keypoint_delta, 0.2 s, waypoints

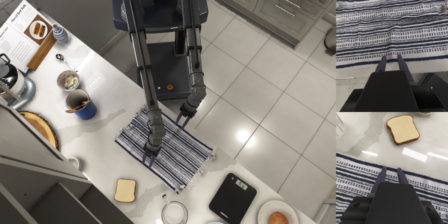R -116 1308 187, -27 82 -50, -88 0 48, 31. L 60 1307 397, -36 82 -44, -77 0 64, 32. Camera 1343, 0 94 34, 100 0 0

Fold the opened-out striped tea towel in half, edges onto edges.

R496506491510512517510513517 L495506492511512515511512515
